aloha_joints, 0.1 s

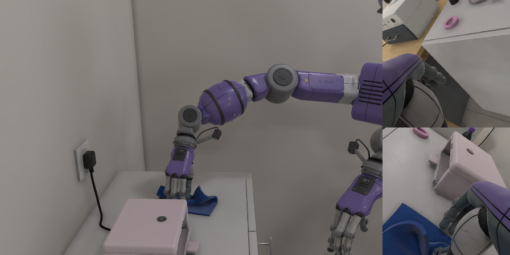R joints -37 137 27 42 0 50 108, 674 -426 828, 5 4 -100, 85 53 6, 29, tips 15 23 124, 21 67 125, 4 67 125, -12 68 122. L joints 88 8 -47 108 18 -112 53, 548 -15 848, 0 0 -100, -100 0 0, 96, tips 15 12 123, 21 -106 124, 4 -106 125, -13 -107 122. Torso joints 277. Camera 1283 388 1354, -59 -75 -30, -78 63 -4
[1.543, 0.139, -0.825, 1.882, 0.319, -1.955, 0.918, 1.00, 0.015, 0.012, 0.123, 0.021, -0.106, 0.124, 0.004, -0.106, 0.125, -0.013, -0.107, 0.122, -0.642, 2.385, 0.478, 0.725, -0.004, 0.871, 1.893, 0.30, 0.015, 0.023, 0.124, 0.021, 0.067, 0.125, 0.004, 0.067, 0.125, -0.012, 0.068, 0.122, 0.277]

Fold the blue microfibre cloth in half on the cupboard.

[1.543, 0.139, -0.825, 1.882, 0.320, -1.955, 0.917, 1.00, 0.015, 0.012, 0.123, 0.021, -0.106, 0.124, 0.004, -0.106, 0.125, -0.013, -0.107, 0.122, -0.673, 2.417, 0.490, 0.663, 0.010, 0.897, 1.902, 0.35, 0.015, 0.020, 0.124, 0.021, 0.068, 0.125, 0.004, 0.069, 0.125, -0.012, 0.069, 0.122, 0.277]
